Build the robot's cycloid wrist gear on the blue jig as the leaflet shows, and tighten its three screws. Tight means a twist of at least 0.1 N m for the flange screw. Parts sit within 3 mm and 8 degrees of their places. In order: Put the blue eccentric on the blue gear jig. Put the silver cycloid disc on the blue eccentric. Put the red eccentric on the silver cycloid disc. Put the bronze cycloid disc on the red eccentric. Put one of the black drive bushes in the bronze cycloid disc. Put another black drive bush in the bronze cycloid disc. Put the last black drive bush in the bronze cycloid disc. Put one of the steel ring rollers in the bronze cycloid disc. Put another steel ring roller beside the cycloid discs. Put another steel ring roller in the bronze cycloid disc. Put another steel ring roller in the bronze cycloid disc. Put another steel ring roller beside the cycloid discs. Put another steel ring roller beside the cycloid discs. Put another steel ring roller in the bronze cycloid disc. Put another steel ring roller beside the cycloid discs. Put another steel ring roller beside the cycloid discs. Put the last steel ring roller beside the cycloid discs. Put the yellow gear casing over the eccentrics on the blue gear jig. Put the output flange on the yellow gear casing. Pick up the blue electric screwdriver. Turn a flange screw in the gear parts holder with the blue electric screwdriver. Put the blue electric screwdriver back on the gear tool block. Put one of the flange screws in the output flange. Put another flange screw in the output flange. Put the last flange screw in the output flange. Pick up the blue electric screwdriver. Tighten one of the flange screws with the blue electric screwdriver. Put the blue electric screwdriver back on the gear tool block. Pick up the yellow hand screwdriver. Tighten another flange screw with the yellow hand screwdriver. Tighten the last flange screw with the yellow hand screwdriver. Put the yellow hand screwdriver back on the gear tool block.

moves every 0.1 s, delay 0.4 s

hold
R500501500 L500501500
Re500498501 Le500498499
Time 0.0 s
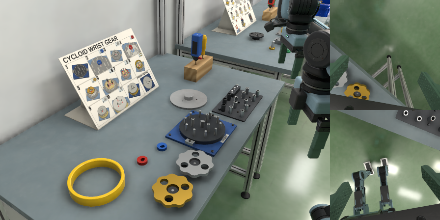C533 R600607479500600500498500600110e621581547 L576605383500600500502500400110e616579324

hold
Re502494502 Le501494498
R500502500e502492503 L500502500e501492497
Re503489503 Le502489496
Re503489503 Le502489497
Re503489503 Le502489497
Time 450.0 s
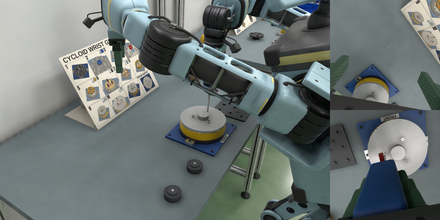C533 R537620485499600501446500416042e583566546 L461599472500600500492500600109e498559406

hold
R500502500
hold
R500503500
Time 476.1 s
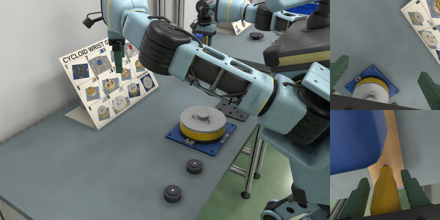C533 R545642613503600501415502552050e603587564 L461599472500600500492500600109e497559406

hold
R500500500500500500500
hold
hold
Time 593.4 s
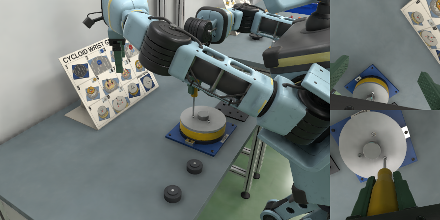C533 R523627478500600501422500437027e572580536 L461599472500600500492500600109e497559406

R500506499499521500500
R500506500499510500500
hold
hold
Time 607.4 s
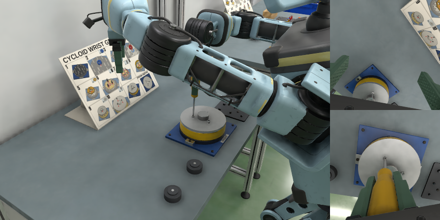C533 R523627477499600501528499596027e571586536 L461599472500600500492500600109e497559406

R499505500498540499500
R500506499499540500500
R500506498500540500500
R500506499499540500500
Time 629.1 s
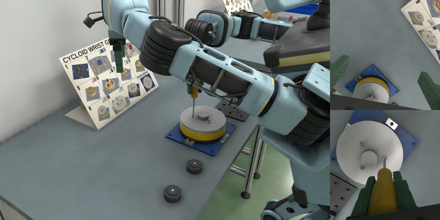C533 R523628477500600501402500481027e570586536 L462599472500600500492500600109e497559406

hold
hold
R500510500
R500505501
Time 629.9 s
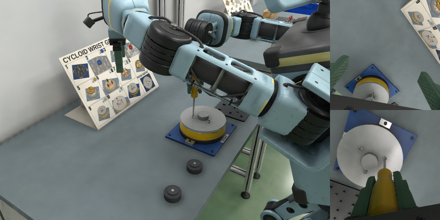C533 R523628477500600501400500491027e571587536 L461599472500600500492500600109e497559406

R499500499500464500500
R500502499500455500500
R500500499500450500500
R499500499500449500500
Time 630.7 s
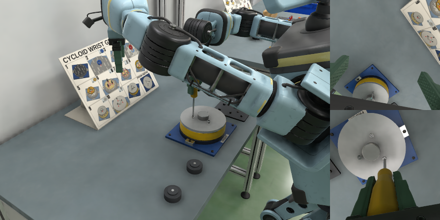C533 R522627477500600500442500418027e571584536 L461599472500600500492500600109e497559406

R500501500499449500500
R500501500499449500500
R500501500499450500500
R500501499500449500500
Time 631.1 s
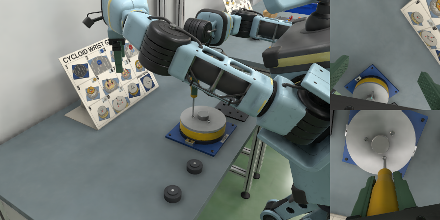C533 R523627477500600501515501401027e570585536 L461599472500600500492500600109e497559406

R500501499500449500500
R500500498500449500500
R500500500499449500500
R501500500499449500500
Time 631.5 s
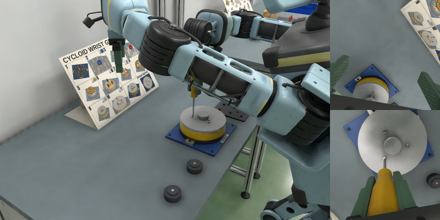C533 R523628477500600500579500438027e571586536 L461599472500600500492500600109e497559406

R501500501499449500500
R502500500500449500500
R500500500500449499500
R499500500500449499500
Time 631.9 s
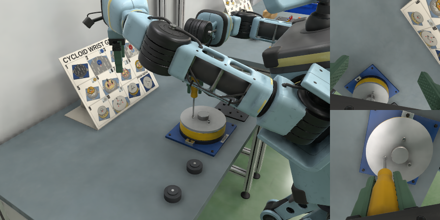C533 R523627477500600500599500510027e571586536 L461599472500600500492500600109e497559406

R499501500500449499500
R500501501500451500500
R501500500500460500500
R501500500500470500500
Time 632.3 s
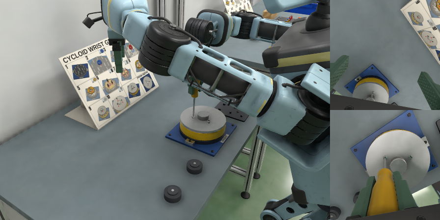C533 R523627477500600500564500576027e571587536 L461599472500600500492500600109e497559406

R500502500500479500500
R500504500500486500500
R500504500500493500500
R500503499
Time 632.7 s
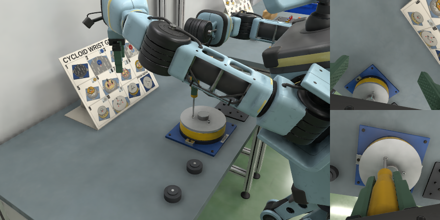C533 R523627477500600500505500600027e571587536 L461599472500600500492500600109e497559406

hold
hold
R500504499
R500507499
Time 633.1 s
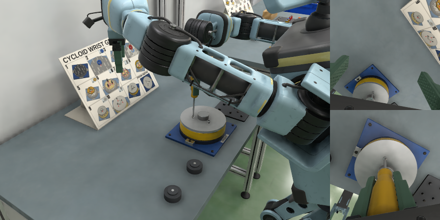C533 R523628477500600501487499599027e571587536 L461599472500600500492500600109e497559406

R500510499
R500512500
R499514500499504499500
R499515500499509499500
R499515500499517499500
R500516499499524500500
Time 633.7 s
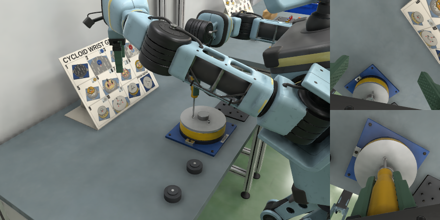C533 R523628477499600501487499599027e571587536 L461599472500600500492500600109e497559406

R500515499499528500500
R500515499499530500500
R499515500498530499500
R499515500498530499500
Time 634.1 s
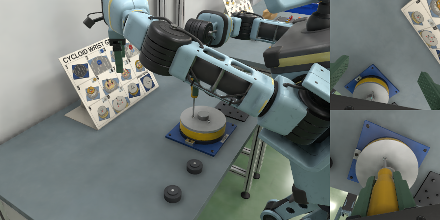C533 R523628477500600501504499600027e570587536 L461599472500600500492500600109e497560406

R500515500498526499500
R500515499499519500500
R499515499499513499500
R500515499499511499500
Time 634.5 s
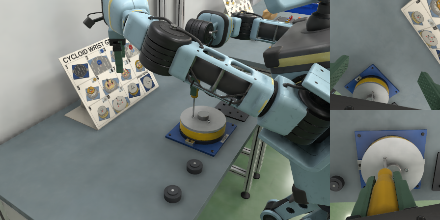C533 R523628477500600501545499589027e570587536 L461599472500600500492500600109e497560406

R501515500498510500500
R501515500498510500500
R500516500498515499500
R498515499499523498500
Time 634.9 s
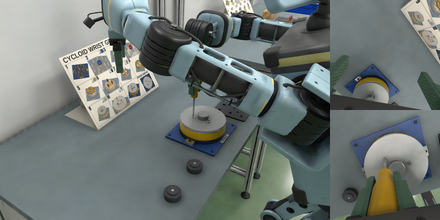C533 R523628477500600501566499575027e570587535 L461599472500600500492500600109e497559406

R500515499499528499500
R499515499499530499500
R499515500498526499500
R499515500498518499500
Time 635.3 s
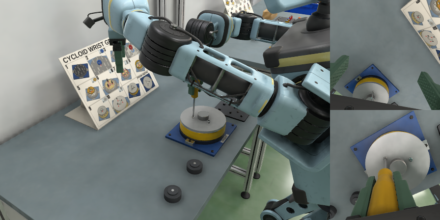C533 R523628477499600501579500561027e570587535 L462599472500600500492500600109e497559406

R500516499499512500500
R500515499499511500500
R500515500498511500500
R499515500498510499500
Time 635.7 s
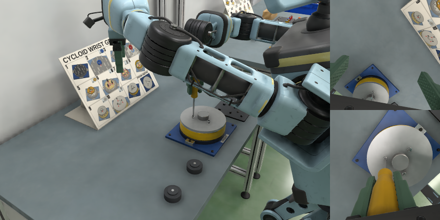C533 R523628477500600501596500527027e570587535 L461599472500600500492500600109e497559406

R499516500498515499500
R500516499499523500500
R500515499499524500500
R499515499499518499500
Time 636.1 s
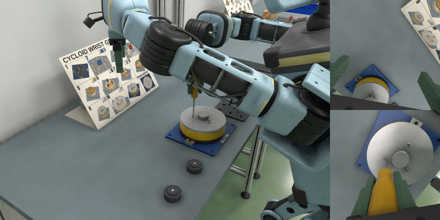C533 R523628477499600501599501513027e570587535 L461599472500600500492500600109e497559406

R499516500498512499500
R499516500498510499500
R500515500498511500500
R500515499499511500500
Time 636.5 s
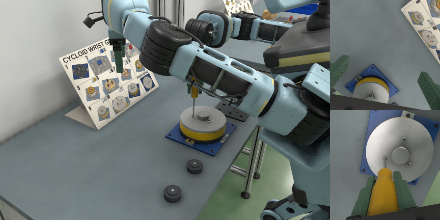C533 R523628477499600502599501484027e570587535 L462599472500600500492500600109e497559406

R499516499499515499500
R499516499499522499500
R500515500498524500500
R499500500500494500500
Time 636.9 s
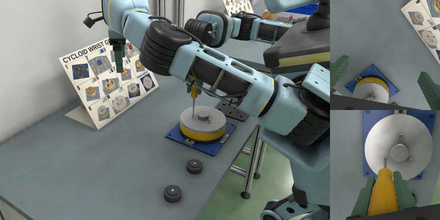C533 R523628477499600501595501469027e570588535 L461599472500600500492500600109e497559406

R498501501500484499500
hold
hold
hold
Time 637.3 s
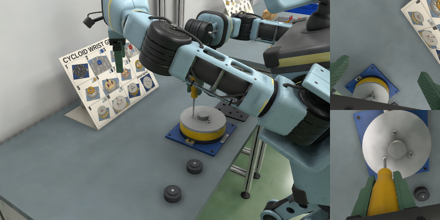C533 R523628477499600501585502448027e570587535 L461599472500600500492500600109e497560406

hold
R499504500
R499507500
R499510500
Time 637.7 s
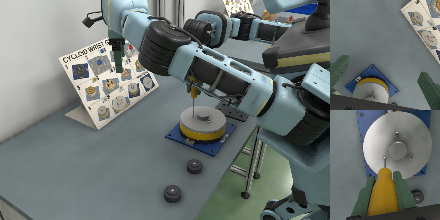C533 R523628477500600501592500460027e570587535 L461598472500600500492500600109e497559406

R499513501
R499515501
R499517501
hold
R499518501500501500500
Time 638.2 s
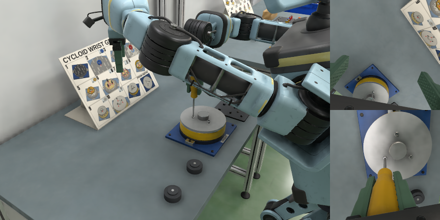C533 R523628477500600502591501460027e570587535 L461598472500600500492500600109e497559406

R499517501500503500500
R499517501500504500500
R499517501500505500500
R499517501500505500500
R499517501500505500500
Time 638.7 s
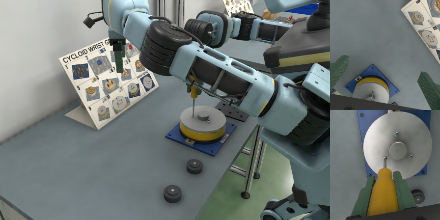C533 R523628477500600502591501458027e570587535 L462599472500600500492500600109e497559406

R499501501500499500500 L498501501
hold
hold
hold
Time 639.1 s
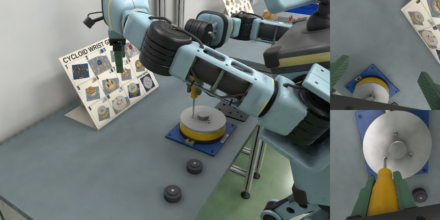C533 R523628477499600502588502453027e570587535 L462599472500600500492500600109e497559406

hold
R499499500
R499497500e500491500
R499495499500499500500
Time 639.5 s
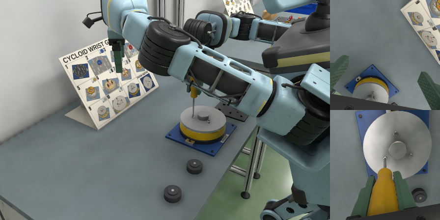C533 R523628477500600502589501455027e570587535 L461599472500600500492500600109e497559406

R499493499500497500500e501487500
R500491499499493500500
R501490499499488500500
R501492499499484499500
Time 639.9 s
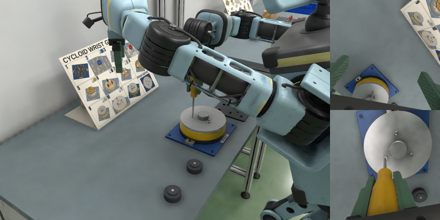C533 R522627477500600502590501456027e570585535 L461599472500600500492500600109e497560406

R500492499499482499500e501490500
R502494497500482500500e502485501
R504496497500482500500
R505498498500482500500
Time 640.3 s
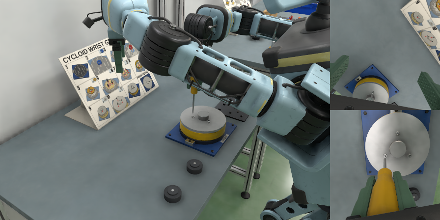C533 R522623476500600501596501471027e570581535 L461599472500600500492500600109e497559406

R505498499499482500500
R504500497500482499500
R504500497500482499500
R505500497500482500500
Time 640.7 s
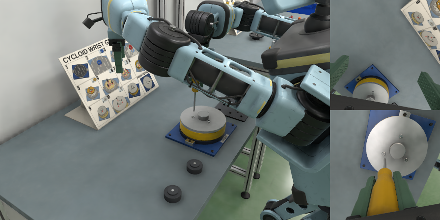C533 R524620475499600501600501498027e571578535 L461599472500600500492500600109e497560406

R505500497500483500500
R505500497500483500500
R505500497500482500500 L500501500
R505500498500482500500
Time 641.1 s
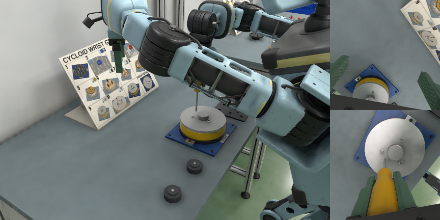C533 R526620474500600500597500525027e571578535 L461599472500600500492500600109e497560406

R505500498500482500500
R505501497500482500500
R504501497500482499500
R504500497500482499500e501498499
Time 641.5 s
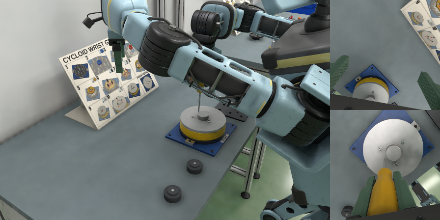C533 R528620473500600500587500550027e571579536 L461599472500600500492500600109e497560406

R505500497500482500500
R505500497500482500500
R506502497500482500500e501497501
R504499497500482500500e502488501
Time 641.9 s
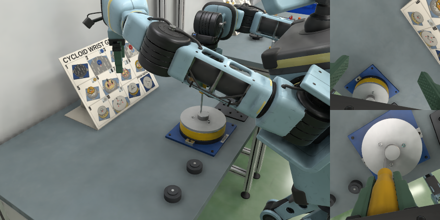C533 R530620472500600500570500572027e571580535 L461599472501600500492500600109e497560406

R504499497500482500500
R505500497500482500500
R505500496500482500500
R505501497500483500500
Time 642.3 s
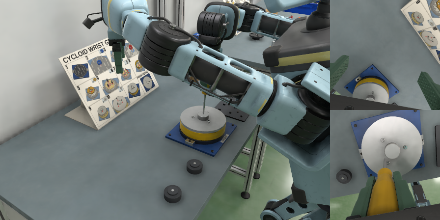C533 R532620471500600500547500588027e572577536 L461599472500600500492500600109e497559406

R505500498500482500500
R505500499500482500500
R503502499500483499500
R503504500500484499500
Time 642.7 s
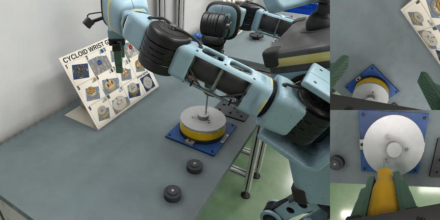C533 R534621469500600500522500598027e571578536 L461599472500600500492500600109e497559406

R504505501500486500500
R502508502500491500500
R501509501500495500500
R500506500
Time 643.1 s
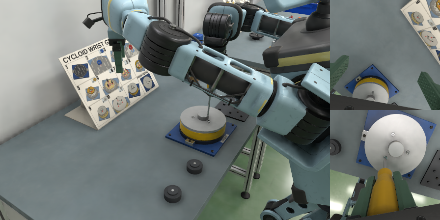C533 R536622469500600500496500600027e571579536 L461599472500600500492500600109e497559406

hold
hold
hold
R500500499
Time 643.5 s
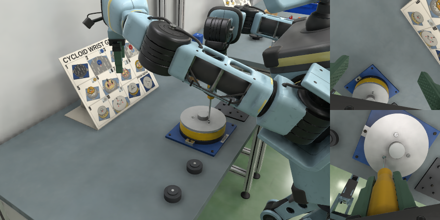C533 R537625469500600500486500599027e572581537 L461599472500600500492500600109e497559406

R501501499
R500502499
R500502500
hold
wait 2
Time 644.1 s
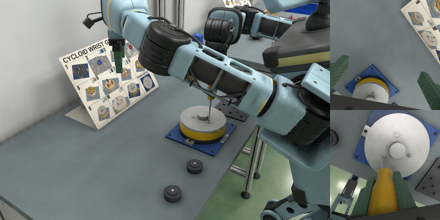C533 R537625469500600500487500599027e572582537 L461599472500600500492500600109e497559406

R500501500
R500503500
R500505500
R500506500
R500507500
hold
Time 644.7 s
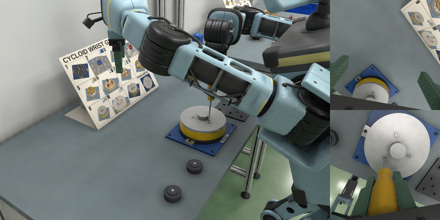C533 R537626469500600500487500599027e572582537 L461599472500600500492500600109e497559406

hold
R499506500
hold
hold
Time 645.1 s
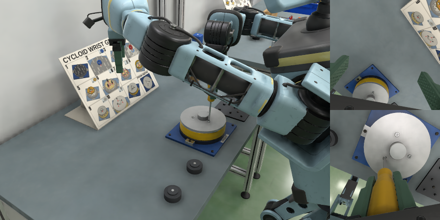C533 R537627469500600500487500599027e572582537 L461599472500600500492500600109e497559406

hold
hold
R500505500
hold
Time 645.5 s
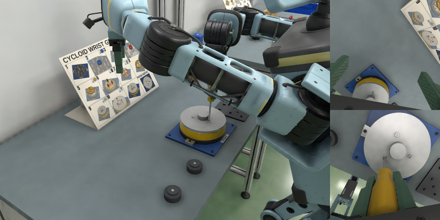C533 R537627469500600500487500599027e571582537 L461599472500600500492500600109e497559406

R500505500500501500500
R500506500500504500500
R500506500500508500500
R500505500500516500500
R500505500500523500500
R500506499500531500500
R499506500500537500500
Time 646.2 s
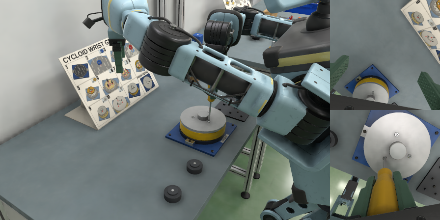C533 R537627469500600500491500600027e571582537 L461599472500600500492500600109e497559406

R499506500500539500500
R499505500500540500500
R499505500500540500500
R501506500500540501500
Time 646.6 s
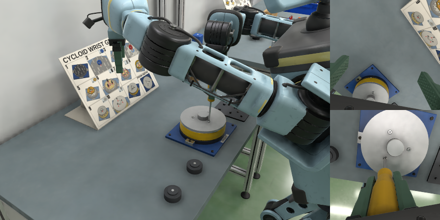C533 R537627469500600501529500596027e571582536 L461599472500600500492500600109e497559406

R501506500500540501500
R500505500500540500500
R499505501499540499500
R500506501499539500500
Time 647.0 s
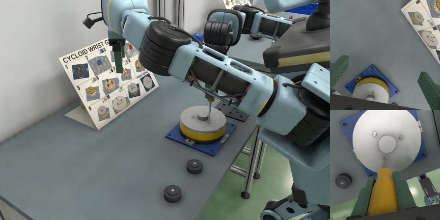C533 R537627468500600500577500564027e571581536 L461599472500600500492500600109e497559406

R500506500500539500500
R500506500500540500500
R499506500500540499500
R499506500500540499500
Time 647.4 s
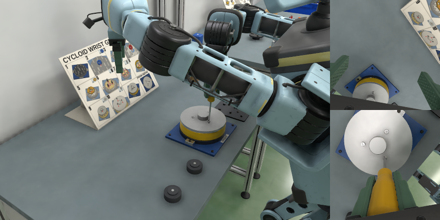C533 R536627469500600500600500510027e572580537 L461599472500600500492500600109e497559406

R500505500500540500500
R500505500500540500500
R500506500500540500500
R500506500500540500500
